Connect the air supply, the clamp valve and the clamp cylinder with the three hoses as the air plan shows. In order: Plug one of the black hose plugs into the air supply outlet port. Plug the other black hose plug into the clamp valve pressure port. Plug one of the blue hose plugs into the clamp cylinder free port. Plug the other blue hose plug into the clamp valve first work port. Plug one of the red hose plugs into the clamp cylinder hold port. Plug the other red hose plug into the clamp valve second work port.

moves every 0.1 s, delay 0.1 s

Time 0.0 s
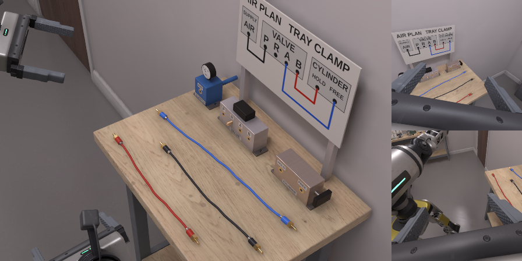C545 R448691380453545576584495555110e457723296 L441658461595530504498519402110e357688504

hold
B503500494
B510500480
B519499462
L503501499 B526499447
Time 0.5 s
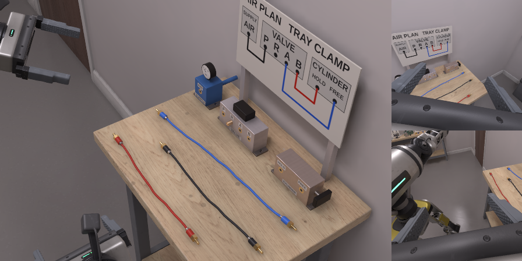C545 R452691377457545579587495550110e456723292 L449658457595530498492519402110e369688506

B530498440
R500500499 L501500499 B530498440
B526499447
B518500461
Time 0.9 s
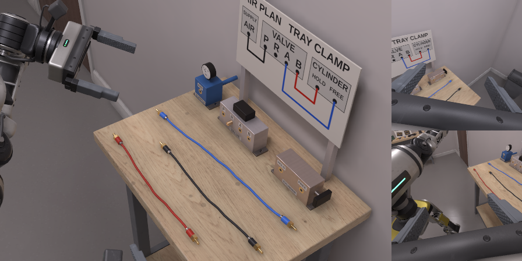C545 R464692363472544585594495534110e453723279 L475658443593531482475519405110e403687505

B509500481
L497499502
R499500501
R500500501
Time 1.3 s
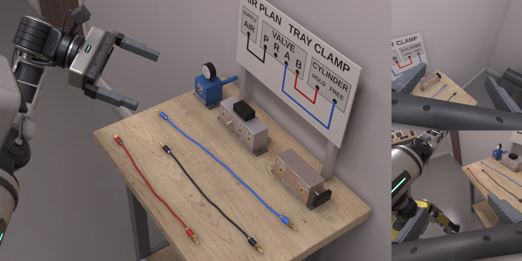C545 R465691361474545586595495531110e452723277 L479658441593530479472519406110e410688505

hold
hold
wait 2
L501501501
L502502502499499501500
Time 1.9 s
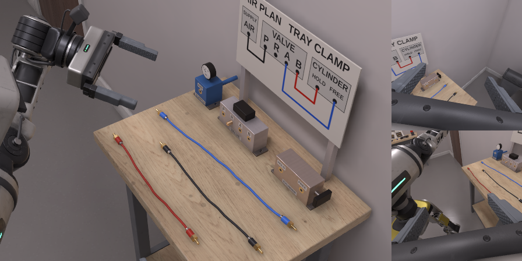C545 R465691361474545586595495531110e452723277 L479658441593530479472519406110e410688505

L504505504497497503500
L506507506496496504500
L508509508495495505500
L510512509493494506500
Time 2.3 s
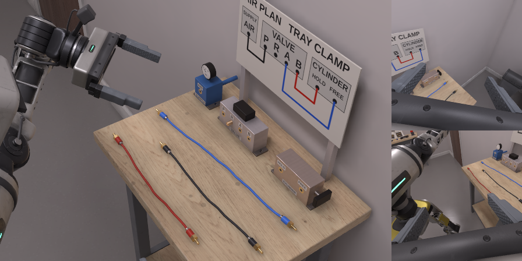C545 R465691361474545586595495531110e452723277 L482661443592534482477512404110e411688505

L511515511492493507500
L513517513492492508500
L514520514491490509500
L514523515490489510500
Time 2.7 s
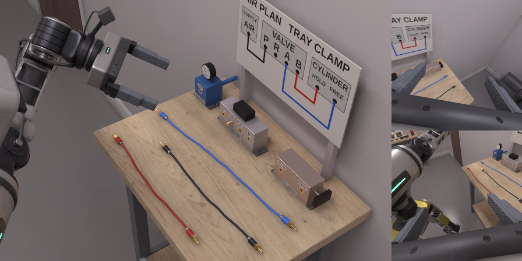C545 R465691361474545586595495531110e452723277 L487668448589543488488497401110e412690505

L514526515490488510500
L514528517490487511500
L513530518490485511500e502501500
L512533518490484512500e495492501
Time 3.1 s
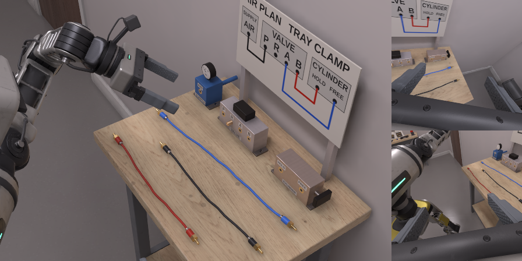C545 R465691361474545586595495531110e452723277 L493680456583556497509482402110e414691505

Re502501500 L511536518491483512500e506503499
L509536518492482511500e512511499
L509543519492480513500e515512499
Re500500500 L508546519493479513500e510506499
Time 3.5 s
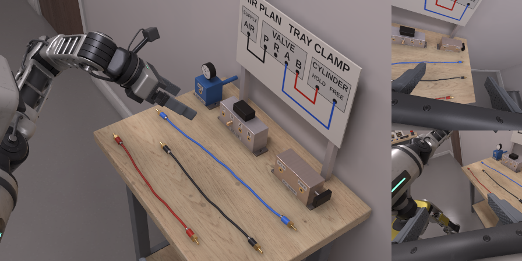C545 R465691361474545586595495531110e452723278 L498695463571570509537474411110e416693504

L503542519495480512500e507504499
L501539519496480510500e507504499
Re500499500 L499541518497480510500e507503499
Re501500500 L497539518499480510500e508502499
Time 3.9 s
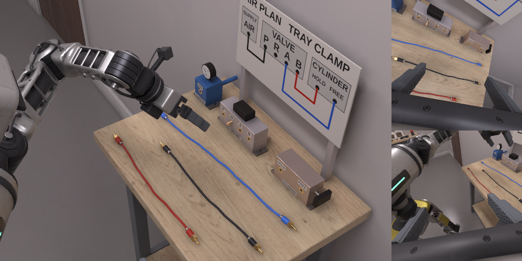C545 R465691361474545586595495531110e452723277 L499713471554581523566476429110e419694504

L495535518501480508500e508503499
Re501500500 L493534518502480508500e507502499
L491534519503481507500e506501499
L490529518504482506500e505502500
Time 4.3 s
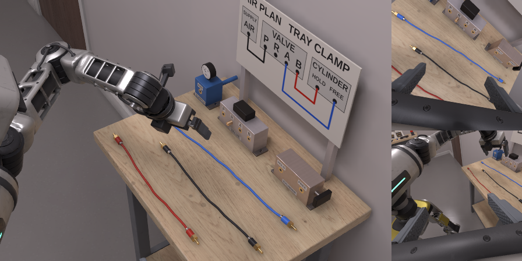C545 R465691361474545586595495531110e452723277 L496728479536585538586486451110e422695503

L488528518505483505500e506501499
Re500500500 L488524517506484504500e505500499
L488521517507485503500e505500500
L489517516507486503500e505501500
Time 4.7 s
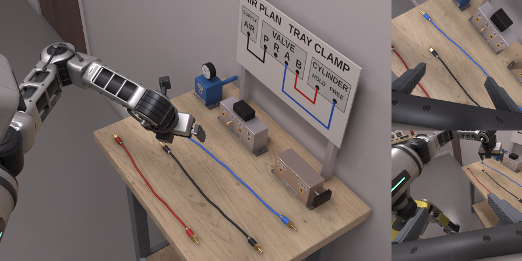C545 R465692361474545586595495531110e452723277 L491738487519583553596495473110e424695503

Re500500499 L489515515507488502500e504499499
L490513514507490501500e503499500
L490510512506491501500e503500500
L491508511505492501500e503500500
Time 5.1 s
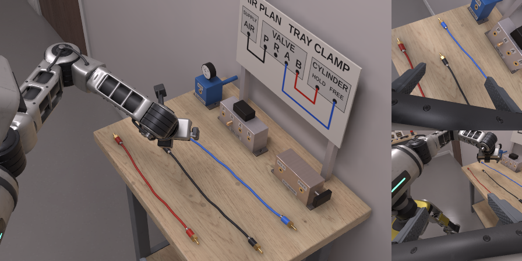C545 R465691361474545586595495531110e452723277 L487744493508577563599499489110e425695502

L493507509505493501500e503499500
L494506507505495500500e503499500
L495504505503496500500e501500501
L497502504502498500500e500500501
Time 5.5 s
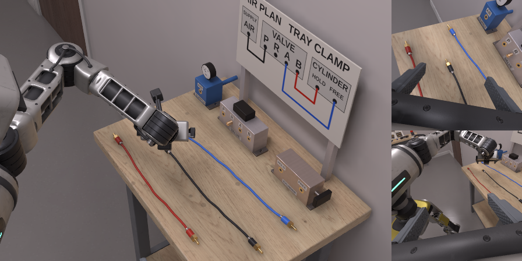C545 R465692361474545586595495531110e452723277 L484747496502573568600500497110e426695502

L499501502501499500500e501499500
L500500501
L500500500
hold
hold
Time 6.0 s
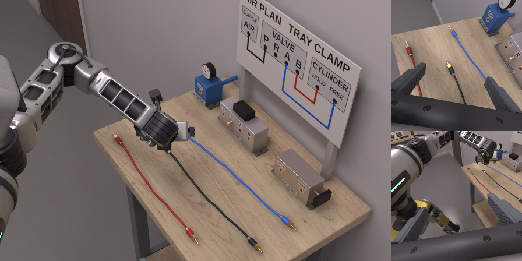C545 R465691361474545586595495531110e452723277 L484747497502573569600500498110e426695502

L498506505500493500487
L497513511500486500469
L496519514500481501500
L495522516500479501484
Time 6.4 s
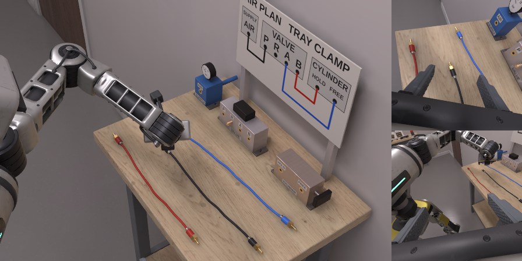C545 R465691361474545586595495531110e452723277 L483752501489573568599500516079e429696501

L495521515500479500500
L496519514500480500491
L497516511500484500500
L498512508500488500500
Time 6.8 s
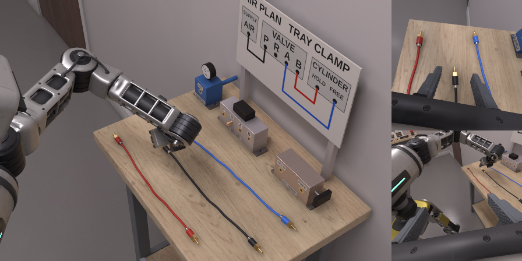C545 R465691361474545586595495531110e452723277 L481760507470572562590501543054e434698499

L499506505500493500500
hold
L500500500
hold
hold
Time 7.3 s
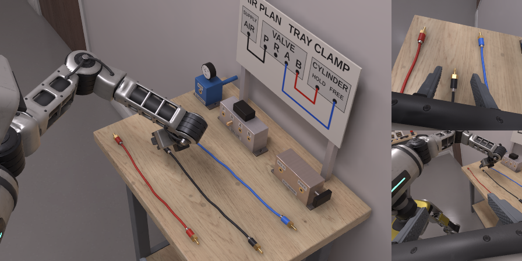C545 R465691361474545586595495531110e452723277 L481762508466572560587501549054e435698499

hold
L501507499501500499488
L502514498501501499480
L503518498
L502517498
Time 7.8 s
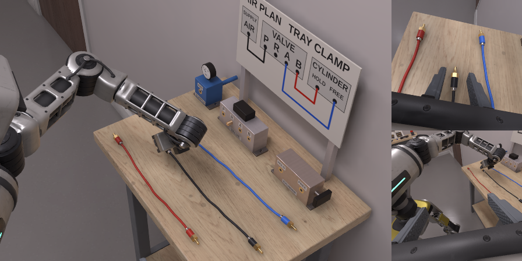C545 R465691361474545586595495531110e452723277 L481766508467572561588500548034e437700498

L501515499
L501511500
L500507500
L500503499
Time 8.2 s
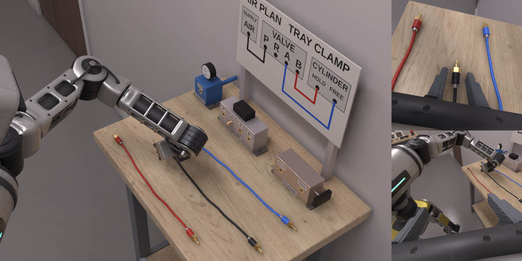C545 R465691361474545586595495531110e452723277 L482771507467572561588500548034e439701497

hold
L500500500499500500466
hold
hold
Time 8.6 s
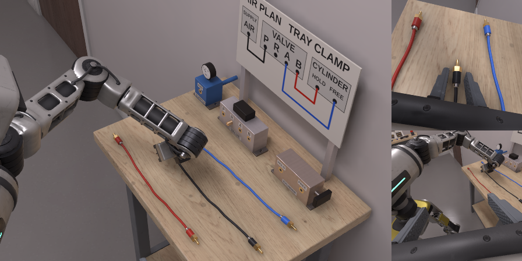C545 R465691361474545586595495531110e452723277 L481772507467572561588500548015e439701497

hold
L500500500
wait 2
L501486501500504500500
L502472505500509500500
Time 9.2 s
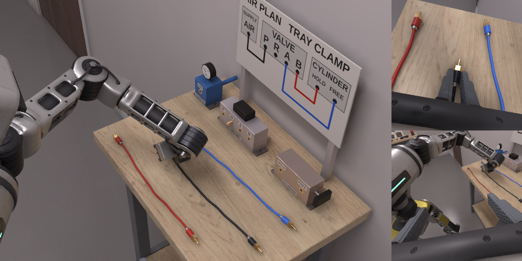C545 R465692361474545586595495531110e452723277 L482770507468573561589500546014e437701497

L504471515500518499500
L506480526501526500500
L507485533501531500500
L508487535500533500500
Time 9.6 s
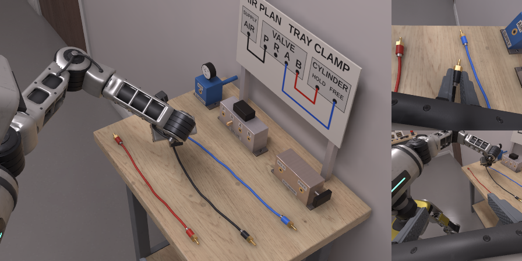C545 R465691361474545586595495531110e452723277 L484760517492573568599500513014e425697502

L509488535500534500500
L510490534501534500500
L509495533500534500500e457500502
Re501502501 L508502533500534500500e462502500
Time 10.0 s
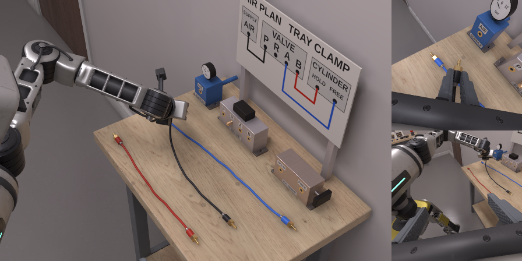C545 R465692361474545586595495531110e452723277 L488756532525573564593500463014e406695505

L508505532500534500500
L508506530499534500500
L509508528499530500500
L511508526500524499500
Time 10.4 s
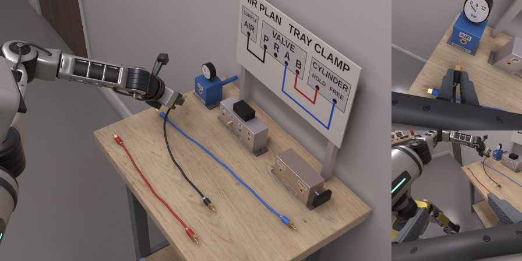C545 R465691361474545586595495531110e452723277 L492759545551573545565500424013e397695505

L515509521501515499500
L517509515501507499500
L511507508
L504503503
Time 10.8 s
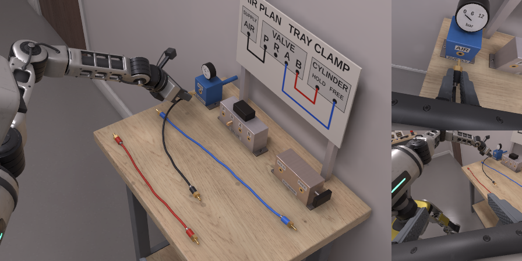C545 R465692361474545586595495531110e452723277 L498762551558572537554500416013e404695505

hold
hold
hold
hold
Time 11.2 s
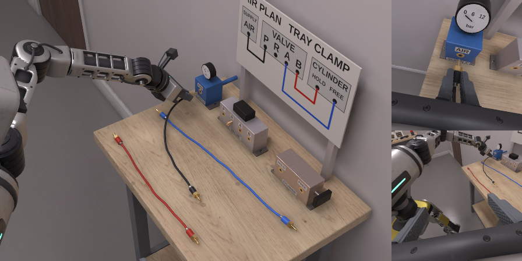C545 R465691361474545586595495531110e452723277 L498762552558572537554500416013e404695505

L502500501
L504500502
L504500503
L504500503
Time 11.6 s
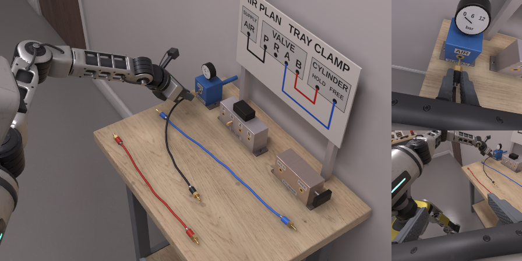C545 R465691361474545586595495531110e452723277 L499762552558572537554500416013e406695505

L504499503
L504500503
L505500502
L504500503
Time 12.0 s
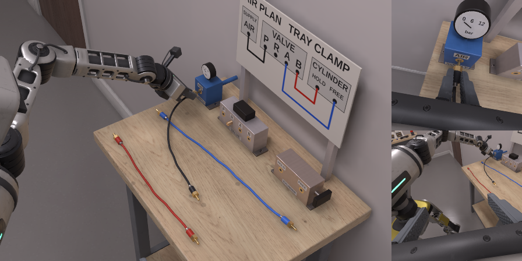C545 R465691361474545586595495531110e452723277 L501762553558572537554500416013e408696505

L503500502
hold
hold
L504500503
L507500504
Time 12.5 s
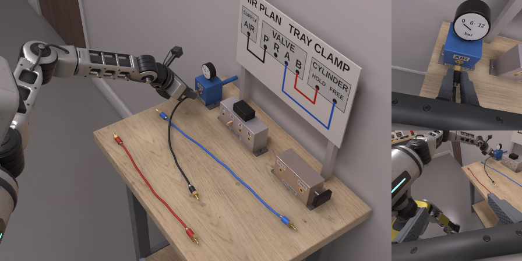C545 R465691361474545586595495531110e452723277 L501762554558573537554500416013e409696505

L508500506
L508500505
L509500506
L510500507
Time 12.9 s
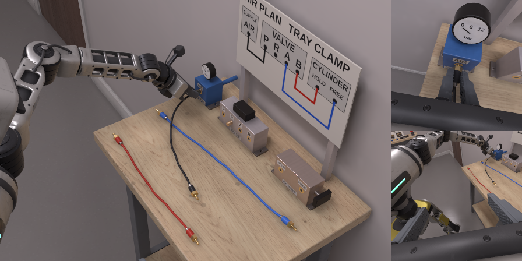C545 R465691361474544586595495531110e452723277 L502762554557573537554500416013e411696505

L510500507
hold
L505499503
L502499502
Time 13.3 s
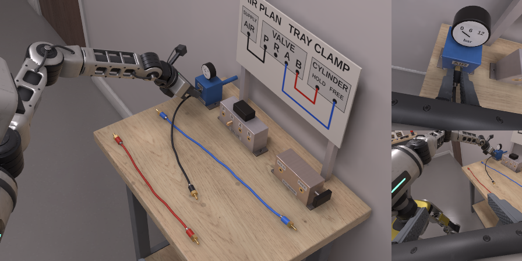C545 R465691361474544586595495531110e452723277 L503762555557574537554500416013e412696505

L500499500
L498499499
L498499498
hold
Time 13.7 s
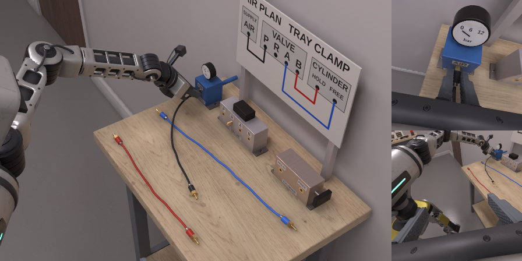C545 R465692361474545586595495531110e452723277 L503762555558572537554500416013e411696505

hold
L499499499500500500517
L500499500
hold
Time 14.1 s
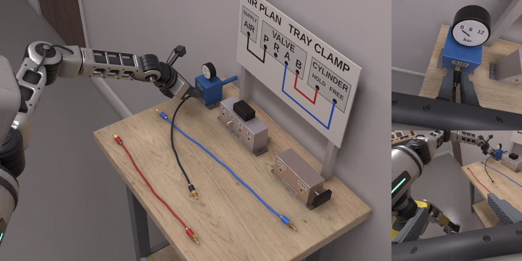C545 R465691361474545586595495531110e452723277 L503762555558572538554500416022e411696505

L500499500
L500498500
L499494499
L493485495500501500500
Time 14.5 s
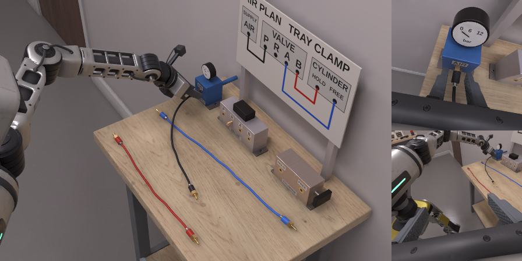C545 R465691361474545586595495531110e452723277 L503761555558572538554500416030e410696505

L488477486500503501506
L490478469500513501500
Re500500501 L497485452499524500506e472501498
L502493442499531500500e478504498
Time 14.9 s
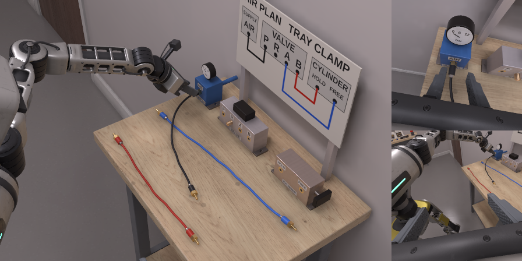C545 R465691361474545586595495531110e452723277 L500754548560573533547501412036e402694505

L504497437500535501505e486504498
L503498435500536501500e492504499
L503499434499536500500e499503500
L502505435499536500500e504504500
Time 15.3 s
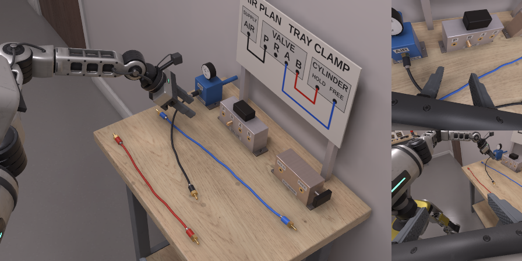C545 R465692361474545586595495531110e452723278 L500751519568573497494501400047e394696504

L501510435500537501504e511505501
L501513435500537501500
L500515438499535501500
L499514445499531500500
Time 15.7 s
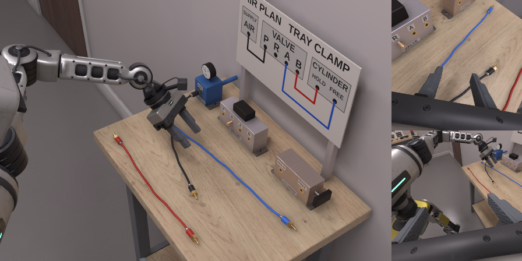C545 R465691361474545586595495531110e452723278 L501756491556574463444500417051e402697505

L498512453499527500500
L498509462500522500500
L498507472500516501503
L499504485500509501500
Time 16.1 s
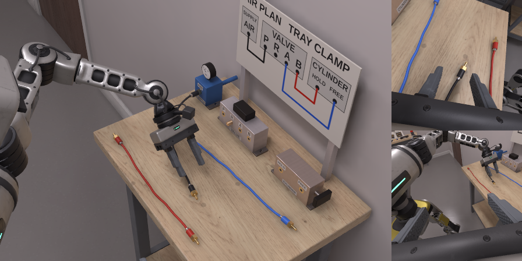C545 R465691361474545586595495531110e452723278 L500760472538574445418500443051e411696505

hold
hold
hold
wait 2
L501507498500500499488
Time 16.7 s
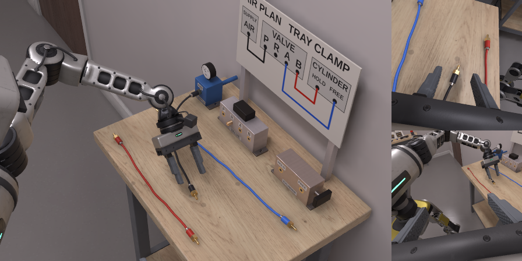C545 R465691361474545586595495531110e452723278 L500761470535574443415499447054e412696505

L502515497500500499480
L502519497
L501519498
L501516499
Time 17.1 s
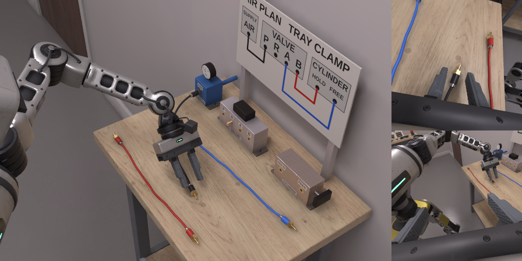C545 R465691361474545586595495531110e452723278 L500767469536574443415500447034e416696504

L500513500
L500508500
hold
hold
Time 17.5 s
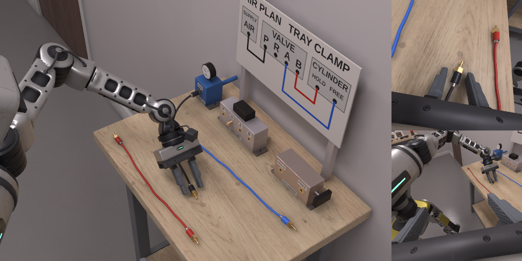C545 R465691361474545586595495531110e452723278 L501772469536574443415500447034e418697504

L500500500500500500466
hold
hold
hold
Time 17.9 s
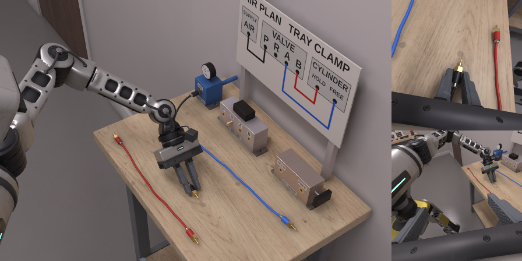C545 R465691361474545586595495531110e452723278 L501772469536574443415500447014e418697504

hold
hold
L501485502500495500500
L502471506500489500500
L504471518500481500500
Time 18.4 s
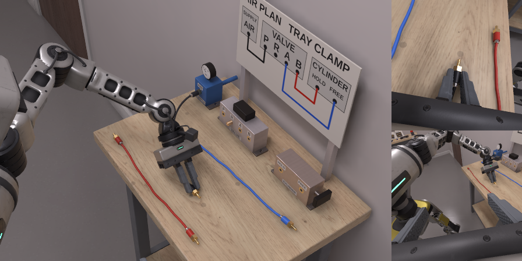C545 R465692361474545586595495531110e452723278 L501770469537574444417500445014e416697504

L507480530500473500500
L509486539500468500500
L508487542500465500500e479501499
L508488543500464500500e483502499
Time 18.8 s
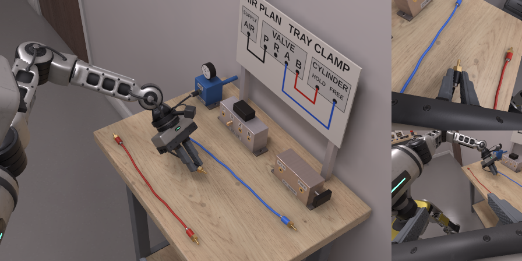C545 R465691361474545586595495531110e452723278 L504759483557574465447500415014e403696505

L508490544500464500500
L507496545500464500500
L505502545500464500500
L505505545500465500500
